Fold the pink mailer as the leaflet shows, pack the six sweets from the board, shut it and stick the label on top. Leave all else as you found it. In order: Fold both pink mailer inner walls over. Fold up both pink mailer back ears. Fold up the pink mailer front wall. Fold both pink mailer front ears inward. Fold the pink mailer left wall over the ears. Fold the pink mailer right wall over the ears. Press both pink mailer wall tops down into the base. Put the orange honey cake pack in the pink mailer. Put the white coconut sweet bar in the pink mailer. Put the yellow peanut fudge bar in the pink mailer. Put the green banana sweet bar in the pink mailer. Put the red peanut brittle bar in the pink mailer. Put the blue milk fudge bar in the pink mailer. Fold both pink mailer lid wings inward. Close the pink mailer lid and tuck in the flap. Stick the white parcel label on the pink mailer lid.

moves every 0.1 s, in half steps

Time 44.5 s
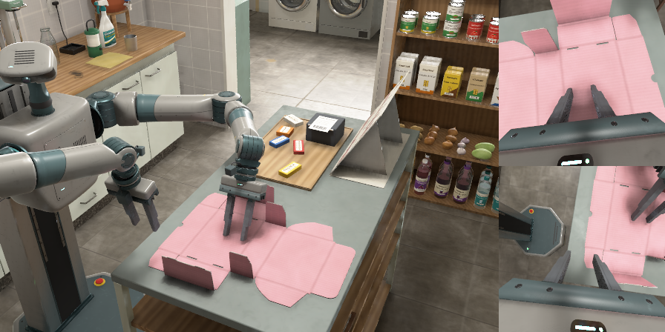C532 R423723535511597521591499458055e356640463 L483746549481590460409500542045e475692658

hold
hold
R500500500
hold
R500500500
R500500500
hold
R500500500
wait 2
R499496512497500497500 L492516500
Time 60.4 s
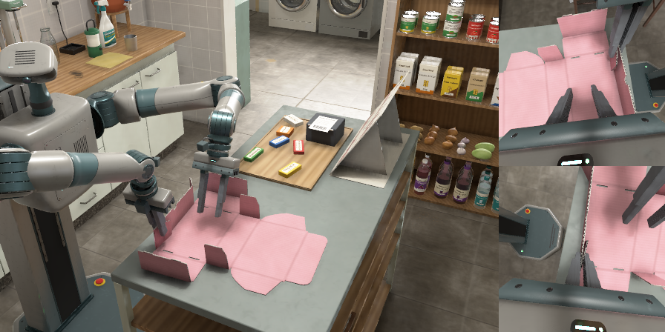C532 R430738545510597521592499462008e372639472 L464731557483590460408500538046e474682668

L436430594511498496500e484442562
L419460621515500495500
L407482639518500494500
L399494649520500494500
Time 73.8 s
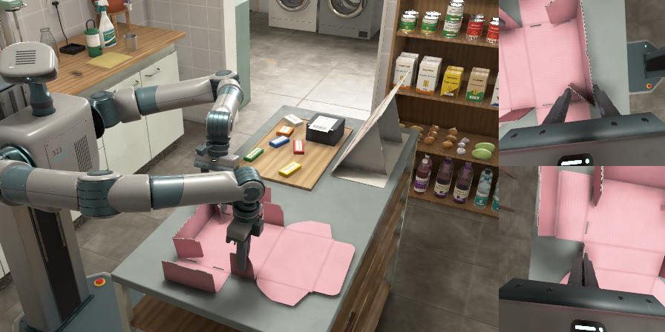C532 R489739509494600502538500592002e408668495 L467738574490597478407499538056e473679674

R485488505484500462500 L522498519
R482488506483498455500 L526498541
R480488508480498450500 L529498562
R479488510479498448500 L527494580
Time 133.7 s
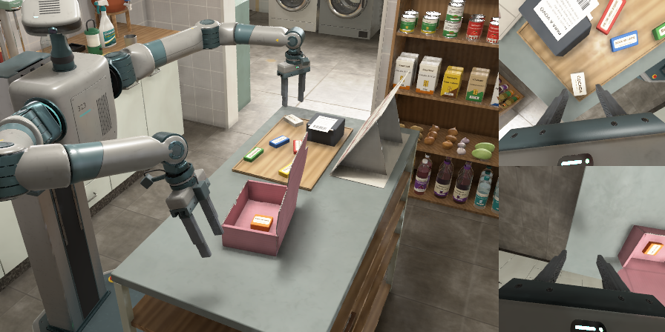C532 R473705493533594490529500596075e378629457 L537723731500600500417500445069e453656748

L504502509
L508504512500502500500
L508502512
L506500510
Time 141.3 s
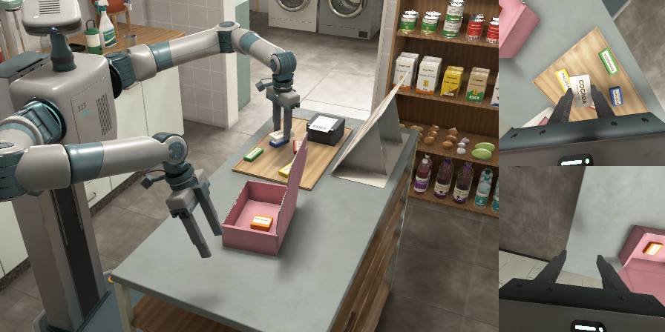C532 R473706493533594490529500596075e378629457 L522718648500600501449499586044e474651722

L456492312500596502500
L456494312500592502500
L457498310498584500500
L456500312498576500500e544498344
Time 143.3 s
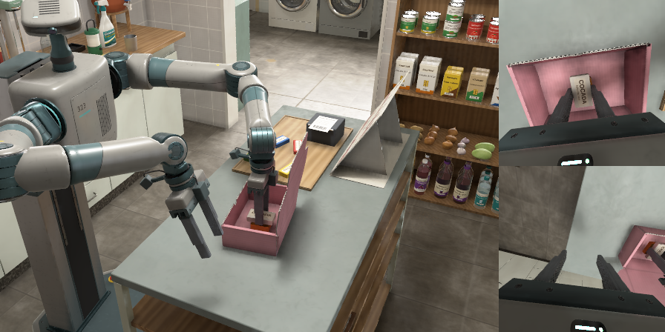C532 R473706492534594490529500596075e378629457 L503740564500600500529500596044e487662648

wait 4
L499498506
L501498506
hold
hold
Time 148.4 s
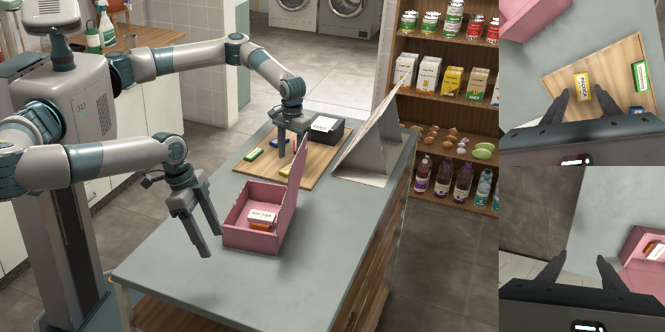C532 R473705492534594490529500596075e378629457 L529735637499600500426499567064e482658708

L500560500
L498552500
L500534500
L498520500
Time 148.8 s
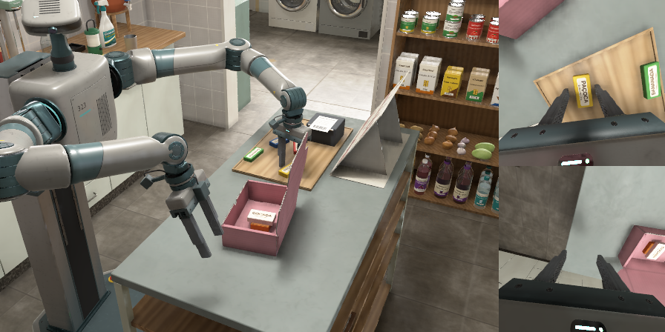C532 R473706492533594490529500596075e378629457 L530743637499600500425499566064e482662707

hold
hold
hold
hold
L498498500500500500468
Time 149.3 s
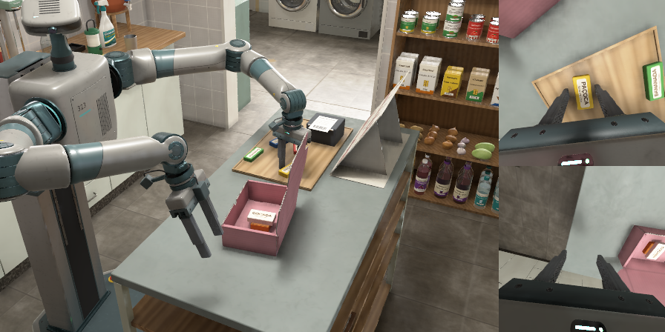C532 R473706492534594490529500596075e378629457 L530745637499600500425499566064e482663707

hold
hold
hold
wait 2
L498494502500500498490
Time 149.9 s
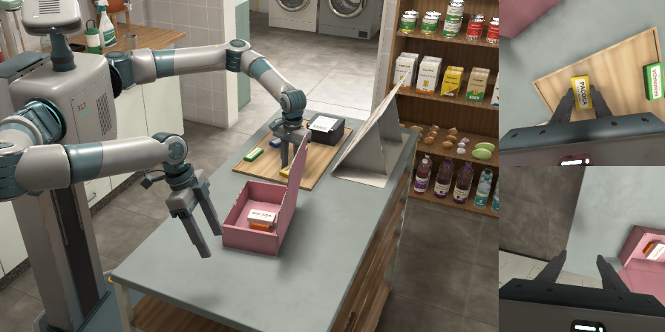C532 R473706492534594490529500596075e378629457 L530745637499600500425499566039e482663706

L500486502
L500470502
L500446502
L498422502e500462498
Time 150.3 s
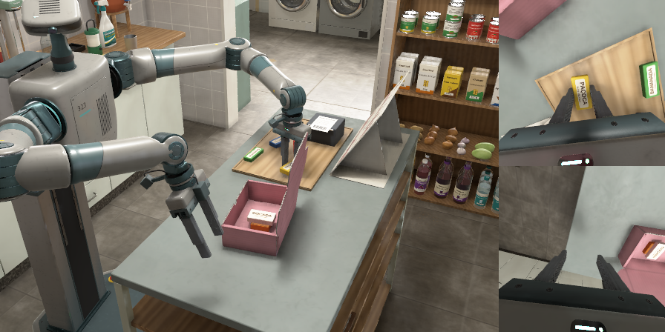C532 R473706492533594490529500596075e378629457 L530740637500600500425500566039e482661707

L499402504e501450496
L499394504
L500400502
L500422502
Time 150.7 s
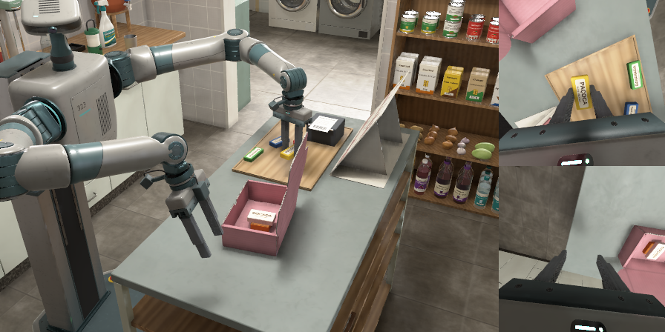C532 R473706492534594490529500596075e378629457 L530725637500600500425500566039e481653708

L498452500
hold
L498492502
hold
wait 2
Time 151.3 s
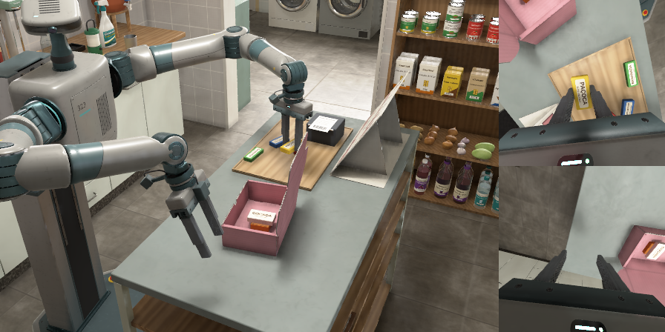C532 R473706492533594490529500596075e378629457 L530721637500600500425500566039e481651708

L485490503500506500500
L471484500500514500500
L450478487500528500500
L434478465500544502500
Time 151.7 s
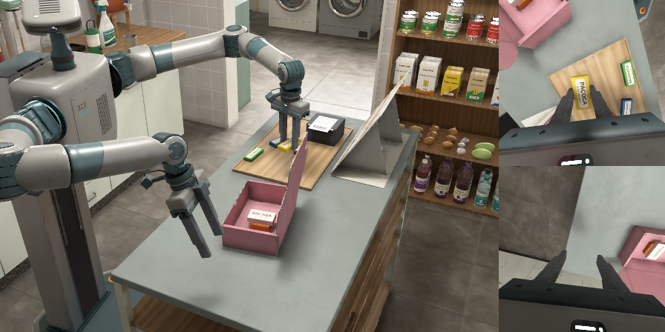C532 R473706492533594490529500596075e378629457 L527719637500600500429500570039e481650709

L424482427500562502500
L423488388500578502500e524492432
L429494351500586500500e535492389
L439498324500590500500e538494359
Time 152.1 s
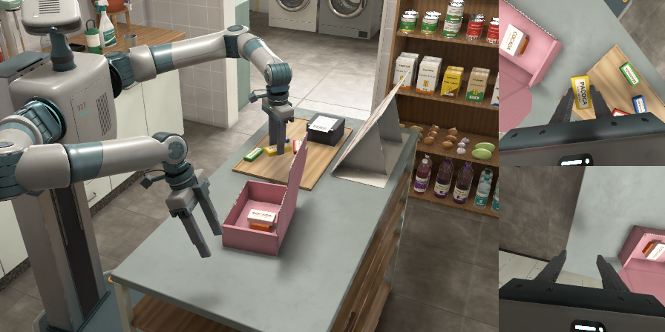C532 R473706493533594490529500596075e378629457 L516717623500600501460499592039e483649701

L445500309500588500500e537502336
L448500304498584500500e530506322
L449500300498574500500e517504315
L449498300498564500500
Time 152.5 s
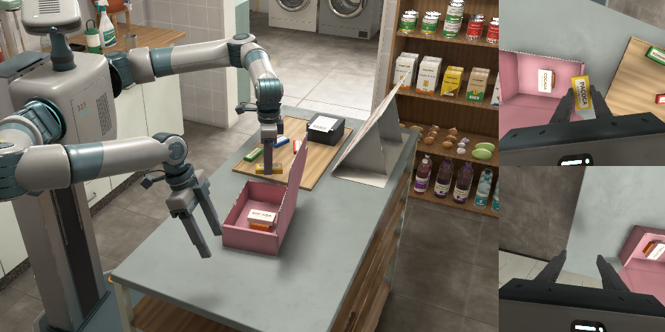C532 R473705492533594490529500596075e378629457 L509717596499600501500499600039e488648675

L450498304498550500500
L452498313498536500500
L457514335
L465532363498510500500
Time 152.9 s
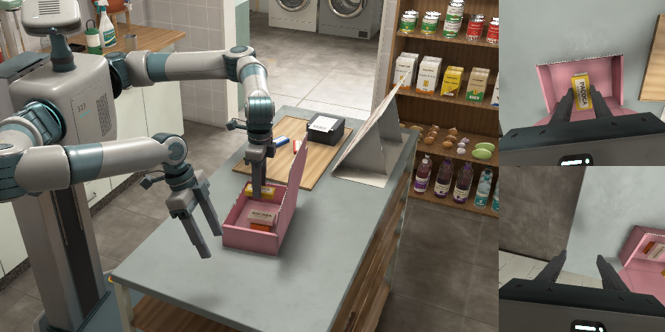C532 R473706492534594490529500596075e378629457 L501718562499600501528499596039e486649646

L477562404
L485588441
L494604472
L498604489
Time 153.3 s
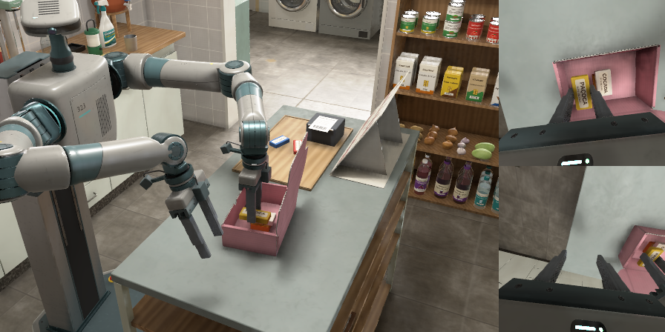C532 R473706492534594490529500596075e378629457 L497730549499600501530499595039e483657633

L500590498
L500574500
L502550502
L501532504
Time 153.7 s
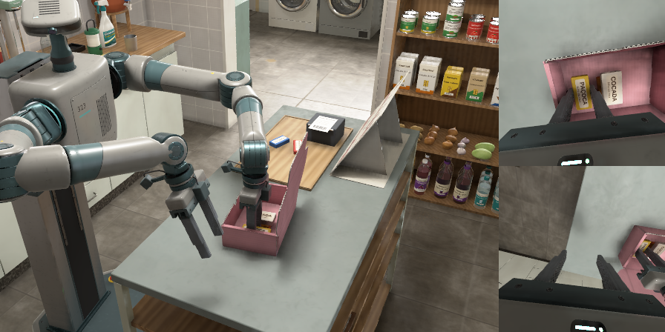C532 R473706492534594490529500596075e378629457 L498743548499600501530500595039e483665631

L501516504
hold
hold
hold
hold
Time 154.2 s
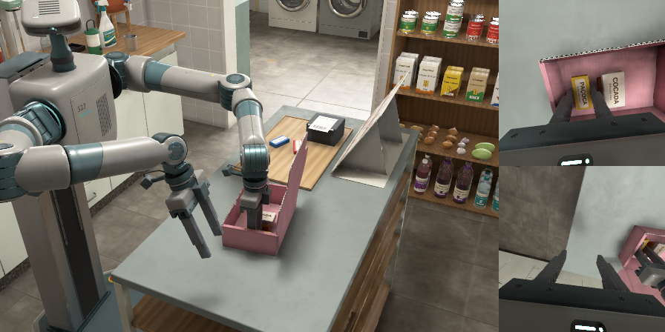C532 R473706492534594490529500596075e378629457 L498745548499600501530500595039e483666631

hold
L499498504
L499496506
hold
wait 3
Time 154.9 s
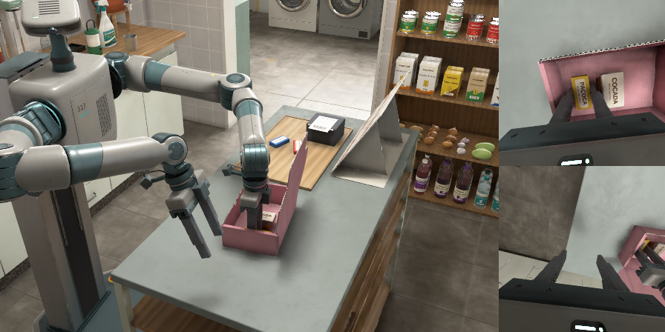C532 R473706492534594490529500596075e378629457 L498745549499600501530500595039e483666632

L498498502498500500515
hold
hold
hold
L499492504
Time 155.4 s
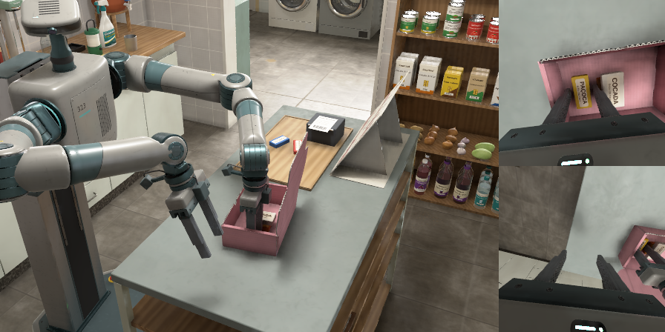C532 R473706492534594490529500596075e378629457 L498745549499600500530500595054e483666632

L499478504
L499454504
L499426504
L499402506
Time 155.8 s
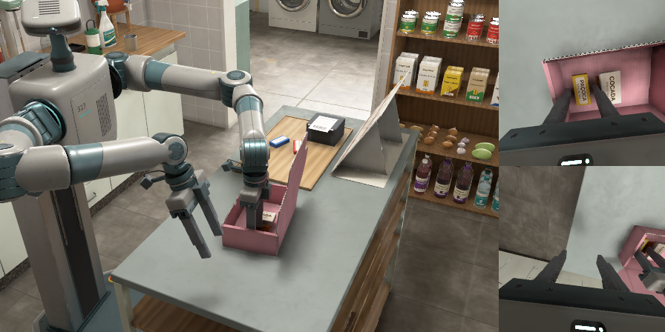C532 R473706492534594490529500596075e378629457 L498740549499600500530500595054e484663633

L499382512
L499384533
L498396561
L499424602502498500500e520450593
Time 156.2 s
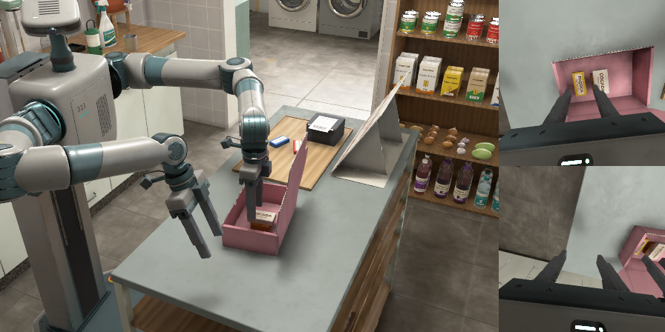C532 R472706492534594490529500596075e378629457 L498722552500600500530500595054e485653637

L499452641502494500500
L497476669502484500500
L494492689500470500500
L494500698500454502500
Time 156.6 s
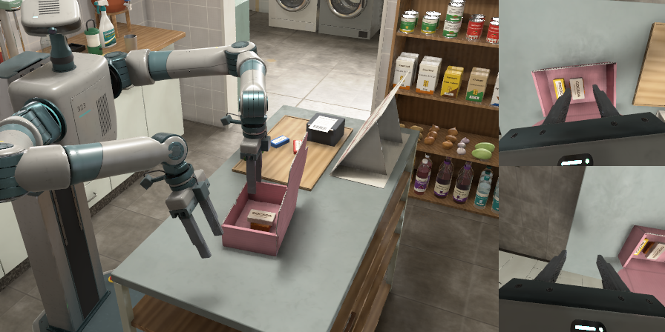C532 R473706492534594490528500596075e378629457 L498716575500600500523500597054e488648661

L495502704502438502500
L496504706502428502500e477500692
L501504705502420502500e464500687
L501504703502416502500e450498686
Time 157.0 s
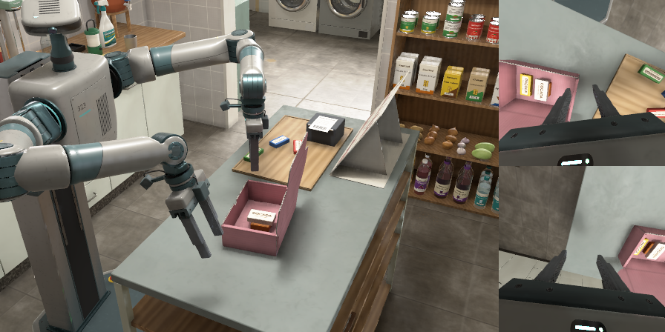C532 R473706492534594490529500596075e378629457 L498717607500600499488501599054e486648692

L497502702502414502500
L495500704502412502500
L495500704502414502500
L495508694502420502500
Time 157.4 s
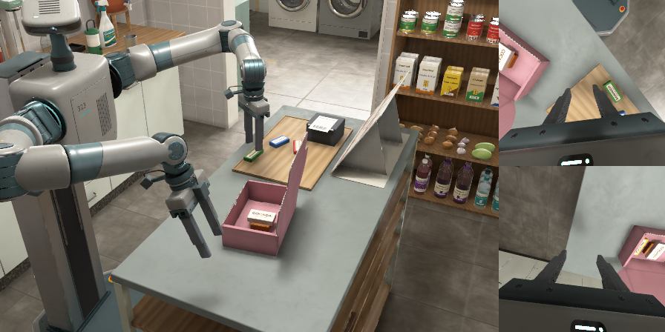C532 R473706492534594490529500596075e378629457 L498717638500600499445501583054e475649721

L496524671502428500500
L494542634502444500500e429528595
L495560593502460500500e451528561
L494566554502476500500e472522535
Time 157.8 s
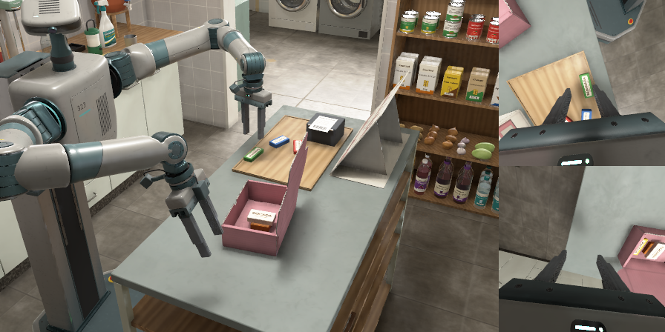C532 R473705493534594490529500596075e378629457 L498722662500600499420500560054e462653739

L494562527e488524516
L495544511e497516505
hold
hold
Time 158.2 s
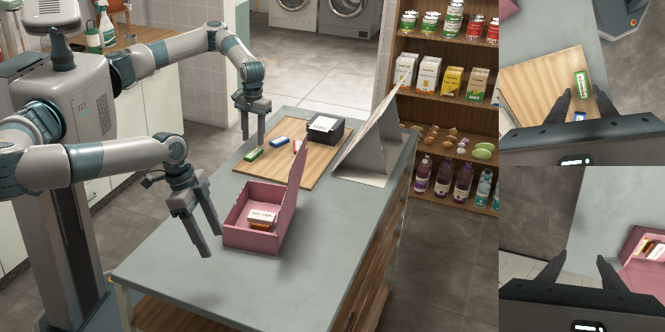C532 R473706493533594490529500596075e378629457 L497731665499600500417499556054e460656741

hold
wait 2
L498500500
L498500498
hold
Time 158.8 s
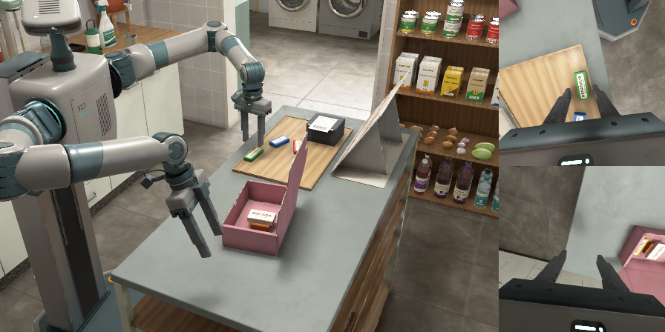C532 R473705493533594490529500596075e378629457 L497731665499600500417500556054e460656741

hold
hold
L500508502500496500505
L501522506500494500500
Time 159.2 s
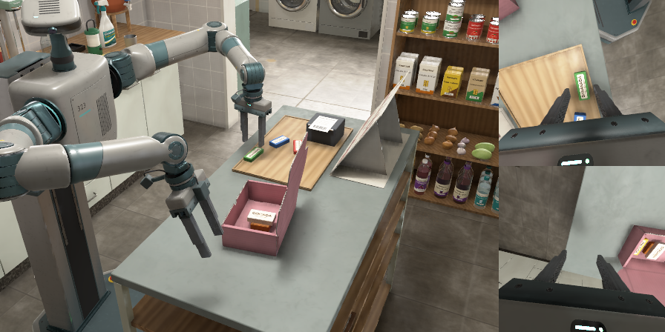C532 R473705493533594490529500596075e378629457 L497732665499600500417500555059e460656741

L501544506
L499560504
L498562502
L498552500
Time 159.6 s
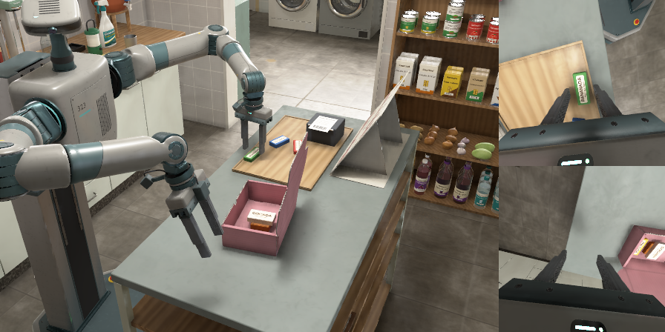C532 R473705493533594490529500596075e378629457 L497741666499600500416499554059e460660741

L498536500
L498520500
hold
hold
